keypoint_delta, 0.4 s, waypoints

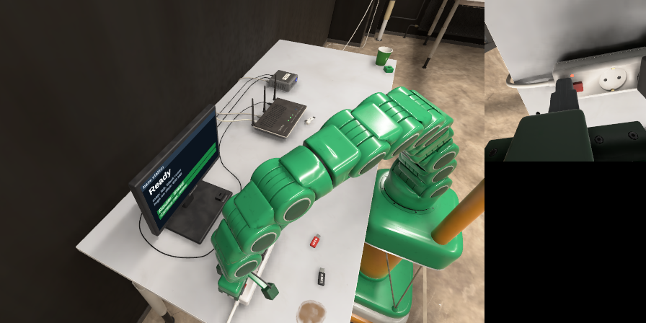R -13 708 243, 1 100 0, 44 0 90, 0. Camera 764, 0 71 70, 100 0 0

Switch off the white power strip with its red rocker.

R500496500498500496501500504
